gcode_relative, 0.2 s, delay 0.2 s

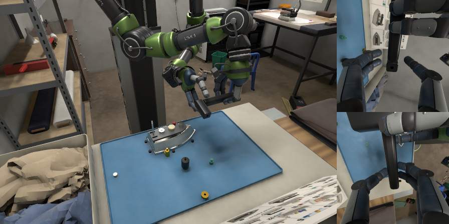R 488 151 1042, -27 -9 -96, -96 -2 27, 16, tips 0 -17 144, 12 16 146, -12 16 145. L 479 77 1042, 96 5 -26, 26 2 97, 49, tips 0 34 146, 12 -32 146, -12 -33 146. Base. Camera 975 -220 1419, -76 26 -59, 36 93 -4

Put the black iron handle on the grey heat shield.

T1 G91 G1 X0.0 Y0.0 Z0.0 A0.0 B0.0 C0.0 S0.9
T2 G91 G1 X0.0 Y0.0 Z0.0 A0.0 B0.0 C0.0 S32.1
T2 M100 (thumb) 0.0 -10.4 -0.1
T2 M100 (index) 0.0 10.0 0.0
T2 M100 (middle) 0.0 9.6 0.2
